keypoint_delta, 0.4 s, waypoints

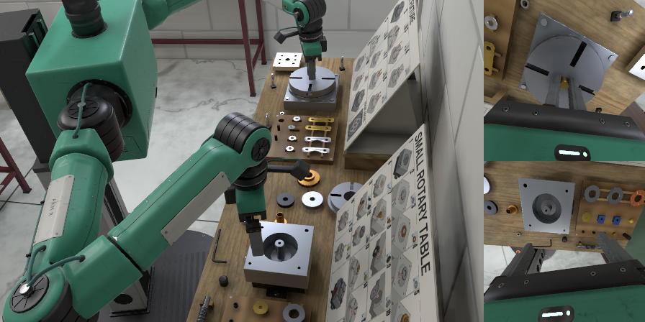R -58 704 599, 0 100 0, 4 0 -100, 110. L 114 823 1276, 0 100 0, -4 0 100, 15. Base. Camera 906, -8 67 74, 99 12 0

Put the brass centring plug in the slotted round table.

R500500500500500500500500500 L500504500500499485499499515 B500500500
